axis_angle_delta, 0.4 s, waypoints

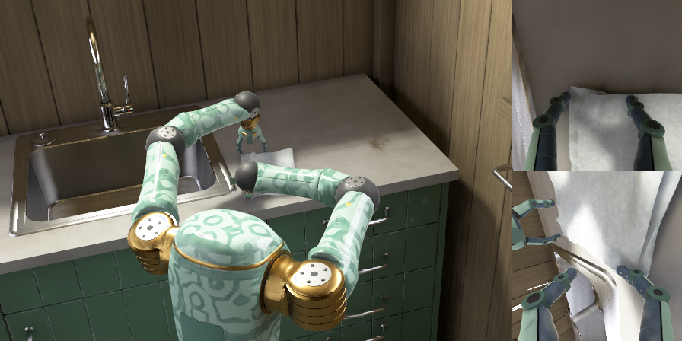R 438 216 940, 63 51 -58, -45 -36 -81, 36, tips 0 -24 97, 0 23 97. L 585 286 936, 34 20 -92, 50 -86 0, 53, tips 0 34 101, 0 -30 102. Camera -764 -604 1856, 71 47 -52, 51 -86 -7

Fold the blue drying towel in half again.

right position: 0.0 0.0 -0.1; gripper: 4.4; thumb: 0.0 0.1 -0.1; index: 0.0 0.8 0.0
left position: 0.0 0.0 0.6; gripper: 8.3; thumb: 0.0 1.6 -0.4; index: 0.0 -1.9 -0.5
